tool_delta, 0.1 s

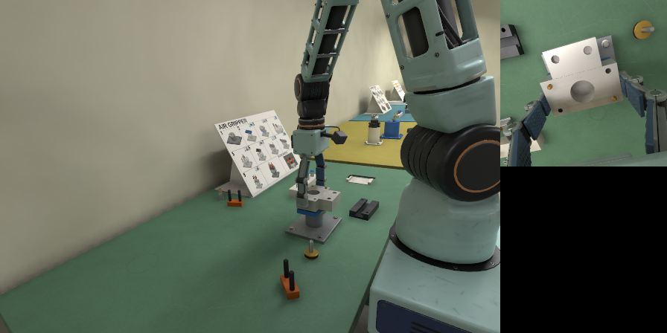R 144 301 672, 0 100 0, -59 0 -81, 99. Base. Camera 400, -2 30 95, 100 8 0

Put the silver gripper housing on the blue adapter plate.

R500500505500500500490 B500500500
